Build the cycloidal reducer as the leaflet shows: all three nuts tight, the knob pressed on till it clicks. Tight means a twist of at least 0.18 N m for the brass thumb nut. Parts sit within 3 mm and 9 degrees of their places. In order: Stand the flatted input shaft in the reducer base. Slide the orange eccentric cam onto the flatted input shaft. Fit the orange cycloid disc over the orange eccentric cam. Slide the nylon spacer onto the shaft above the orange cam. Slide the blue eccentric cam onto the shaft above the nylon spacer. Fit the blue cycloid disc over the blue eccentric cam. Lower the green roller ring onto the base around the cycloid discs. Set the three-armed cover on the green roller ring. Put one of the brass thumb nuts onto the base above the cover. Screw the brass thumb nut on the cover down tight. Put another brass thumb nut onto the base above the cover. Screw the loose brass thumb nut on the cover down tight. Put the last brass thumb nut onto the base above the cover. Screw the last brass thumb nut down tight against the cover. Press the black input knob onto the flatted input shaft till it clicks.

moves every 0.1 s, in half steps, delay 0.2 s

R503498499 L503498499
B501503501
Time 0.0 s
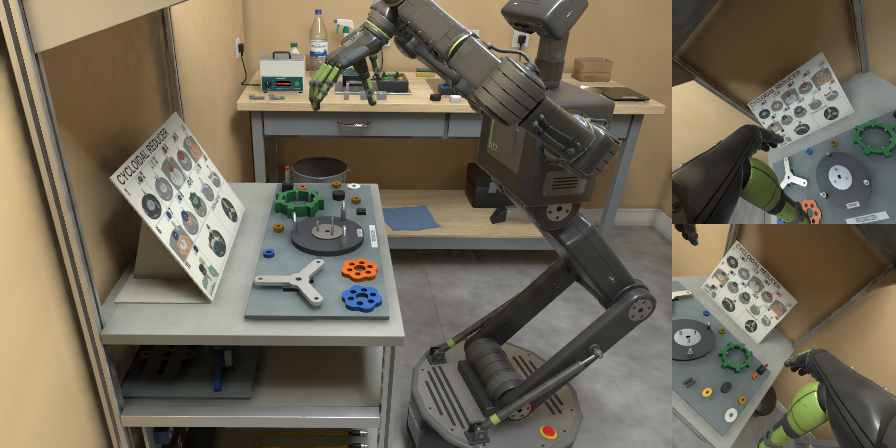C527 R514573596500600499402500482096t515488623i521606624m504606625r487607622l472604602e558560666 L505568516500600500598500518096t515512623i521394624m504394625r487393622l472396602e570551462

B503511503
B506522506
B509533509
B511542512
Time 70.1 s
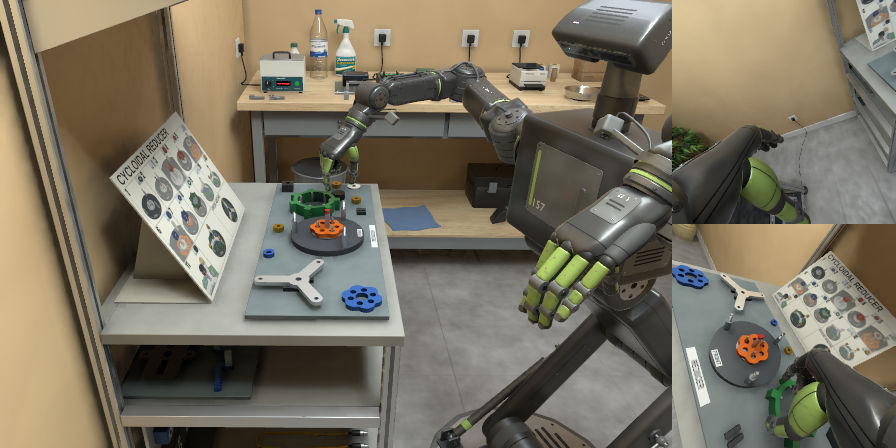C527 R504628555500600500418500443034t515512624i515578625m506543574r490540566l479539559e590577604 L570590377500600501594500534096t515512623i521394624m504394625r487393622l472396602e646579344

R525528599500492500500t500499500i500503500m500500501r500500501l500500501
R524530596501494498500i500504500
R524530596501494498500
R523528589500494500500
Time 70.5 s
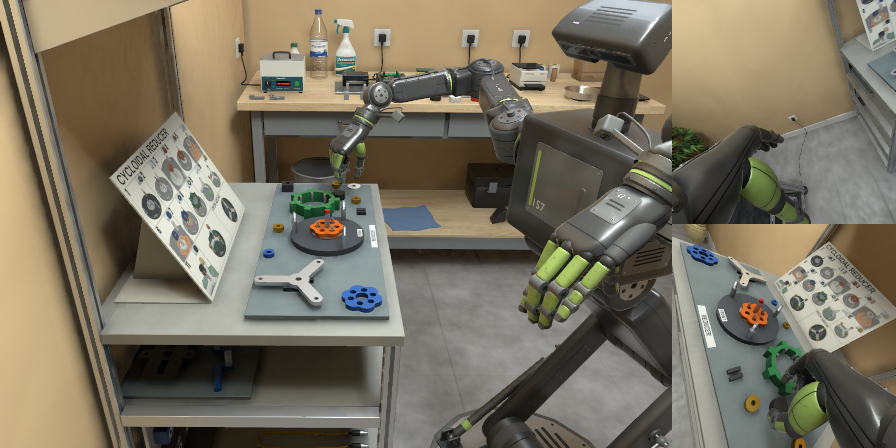C527 R510634577500600500420500440029t515516624i515577625m506543574r490540566l478539560e601576604 L570590377500600500594500534096t515512623i521394624m504394625r487393622l472396602e645579344

R519526576502494501500
R514520555503496499500
R508514531
R504508514501498498500
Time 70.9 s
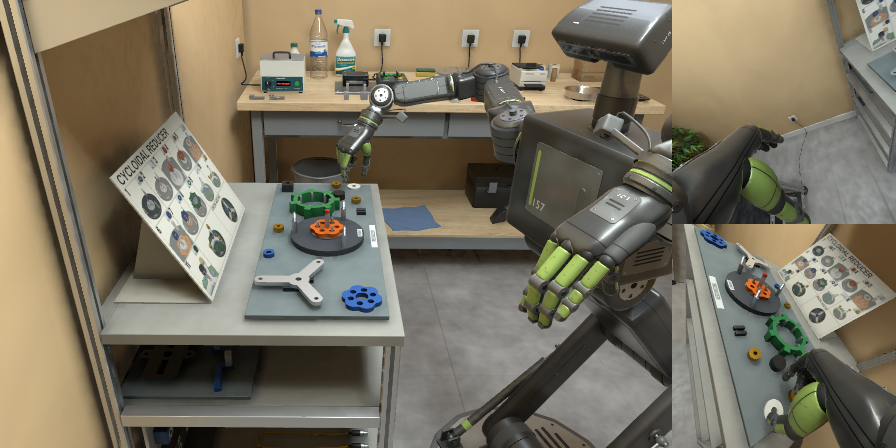C527 R515640594500600500423500437031t515515624i515579625m506543575r490540566l478539560e604579604 L570590377500600500594500534096t515512623i521394624m504394625r487393622l472396602e645579344

R501502503
hold
hold
hold
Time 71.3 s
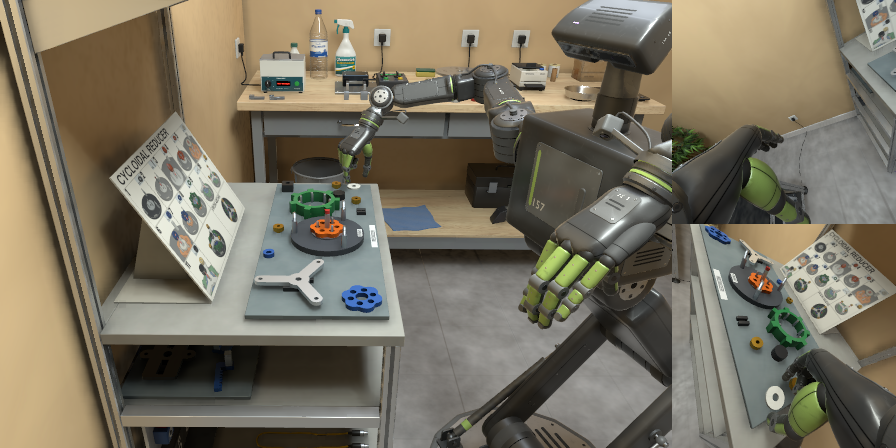C527 R515642596500600500423500436031t515515624i515579625m506543575r490540566l478539560e604579604 L570590377500600500594500534096t515512623i521394624m504394625r487393622l472396602e645579344

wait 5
R497498496
hold
hold
hold
R498500499
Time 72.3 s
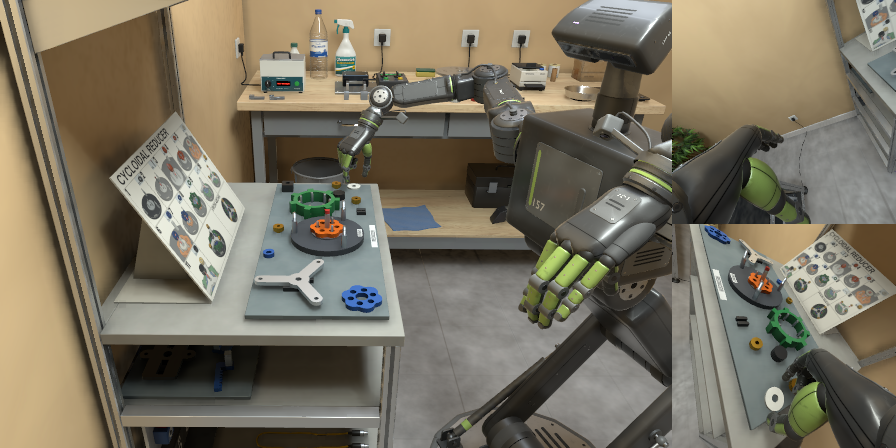C527 R515642596500600500423500436031t515515624i515579625m506543575r490540566l478539560e603579604 L570590377500600500594500534096t515512623i521394624m504394625r487393622l472396602e645579344

R496504500
R493506501499500502500
R493506501
R496506500
R496508498
